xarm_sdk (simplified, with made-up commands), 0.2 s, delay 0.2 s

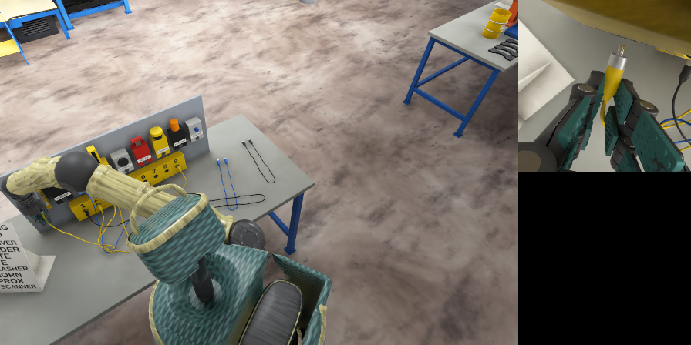R 934 -90 199, 2 -2 -100, -49 -87 1, 13. Base. Camera -204 239 1433, 27 -59 -76, -90 -43 1
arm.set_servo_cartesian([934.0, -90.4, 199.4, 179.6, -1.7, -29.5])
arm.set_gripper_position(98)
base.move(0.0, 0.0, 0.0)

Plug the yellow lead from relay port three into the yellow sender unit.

arm.set_servo_cartesian([950.1, -99.4, 199.8, 180.0, -4.4, -30.0])
arm.set_gripper_position(0)
base.move(-0.1, 0.0, 0.0)
